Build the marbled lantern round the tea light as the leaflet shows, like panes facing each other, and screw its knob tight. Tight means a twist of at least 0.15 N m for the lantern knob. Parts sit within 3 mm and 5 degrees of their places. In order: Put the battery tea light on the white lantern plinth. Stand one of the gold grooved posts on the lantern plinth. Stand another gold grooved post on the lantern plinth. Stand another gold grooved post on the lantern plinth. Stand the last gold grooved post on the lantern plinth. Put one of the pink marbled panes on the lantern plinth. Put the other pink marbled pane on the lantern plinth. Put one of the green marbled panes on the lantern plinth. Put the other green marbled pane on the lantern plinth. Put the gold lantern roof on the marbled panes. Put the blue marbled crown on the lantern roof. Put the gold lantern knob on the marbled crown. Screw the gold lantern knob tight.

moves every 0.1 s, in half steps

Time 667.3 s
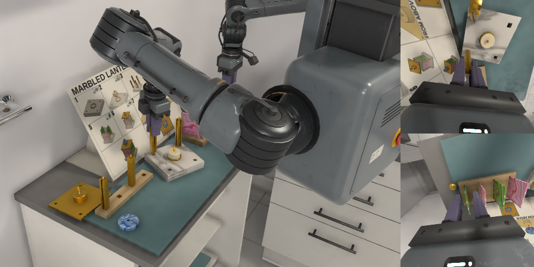C533 R536672589500600501451501413028e604582572 L477679526496599511560511421016e467578453

L501518491
L502522501488500500500
L505524507483500502500
L508524507
hold
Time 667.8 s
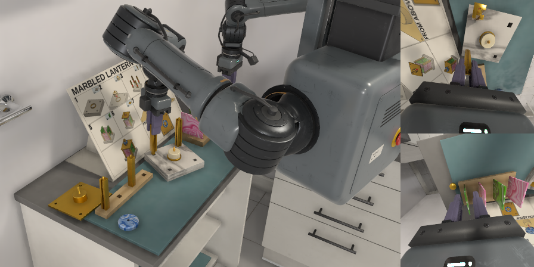C533 R536672589500600501451501413028e604582572 L477679527494600503560505420016e472579459

hold
hold
L505516496
L505508496504500498500
L502504497506500497500
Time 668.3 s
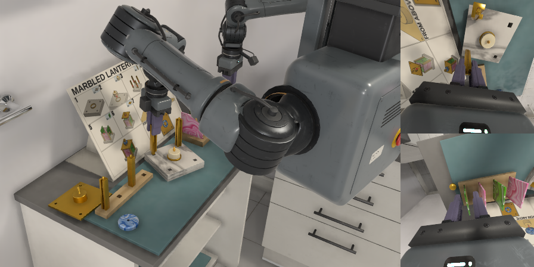C533 R536672589500600501451501413028e604582572 L477679527494600505560507420016e471579458

L503500499509500496500
hold
hold
hold
L502506501504500498500
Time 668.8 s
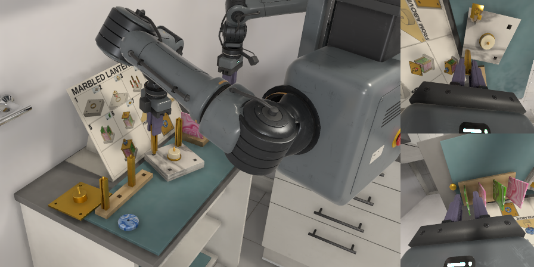C533 R536672589500600501451501413028e604582572 L478679527496600508560509421016e469579455

L502510501
L501512503
L502516501
L500516496
L501516491
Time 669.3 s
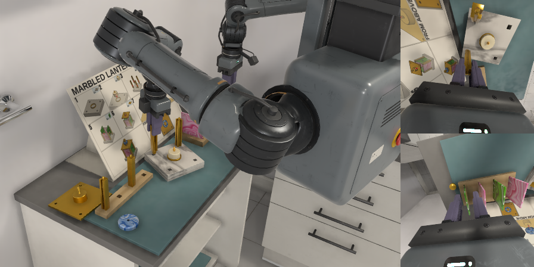C533 R536672589500600501451501413028e604582572 L477679527497599509560510421016e468579455

L499518486
L498518483
L500520484
L502520492493500500500
L503522502486500501500
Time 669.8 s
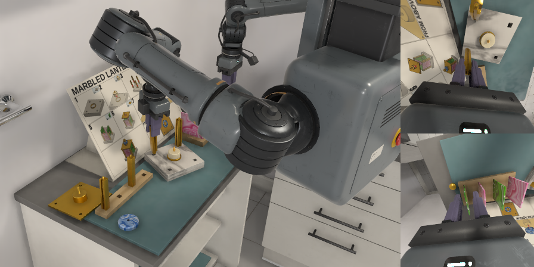C533 R536672589500600501451501413028e604582572 L477679526496599509560510421016e467579453

L506524510483500502500
L506526506
hold
hold
hold
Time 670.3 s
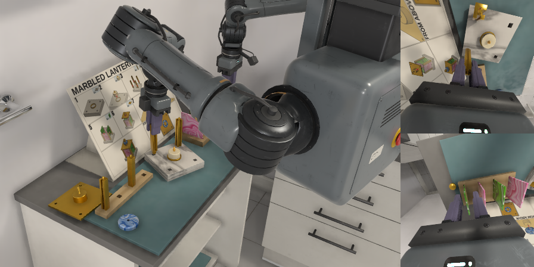C533 R536672589500600501451501413028e604582572 L477679527495600503560506420016e472579459

L505518496
L505510496503502499500
L505506496506502497500
L504502498509500496500
hold
